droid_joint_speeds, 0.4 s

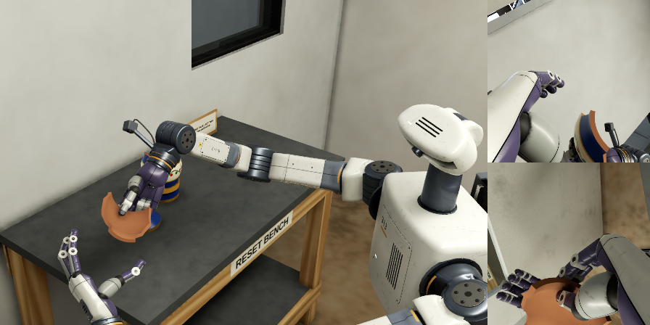R joints 82 35 -50 80 -95 69 -42, 706 -93 1196, 36 93 -5, 39 -20 -90, 2, tips 14 37 124, 24 52 125, 6 55 125, -10 43 56, -22 42 51. L joints 68 1 -12 29 135 -69 -13, 727 21 1196, -38 -84 38, -89 21 -41, 96, tips 16 22 117, 21 -116 118, 4 -117 119, -13 -117 116, -28 -114 95. Torso joints 655. Base. Camera 631 906 1879, -16 -86 -49, -99 15 4

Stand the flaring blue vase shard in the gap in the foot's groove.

[0.20, 0.15, -0.14, 0.02, -0.07, 0.38, -0.30, 1.00, 0.000, 0.000, 0.000, -0.001, -0.003, -0.002, 0.000, 0.000, 0.000, 0.000, 0.000, 0.000, 0.000, 0.000, 0.000, -0.05, 0.02, 0.00, 0.10, -0.01, 0.03, 0.04, 0.00, 0.000, 0.000, 0.000, 0.000, 0.000, 0.000, 0.000, 0.000, 0.000, 0.000, 0.000, 0.000, 0.000, 0.000, 0.000, 0.000, 0.000, 0.000, 0.000]
